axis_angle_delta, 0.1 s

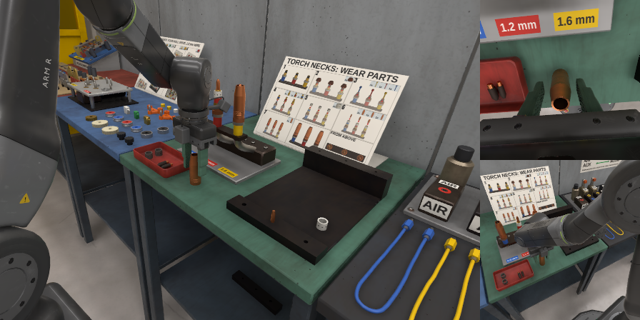R 518 125 41, 0 0 -100, -13 -99 0, 48. Base. Camera 56 -346 390, 73 52 -45, 60 -80 5

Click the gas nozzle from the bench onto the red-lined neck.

position: 0.0 0.0 -1.0; rotation: 0.37 -0.93 0.05 0.1
base: 0.0 0.0 0.0
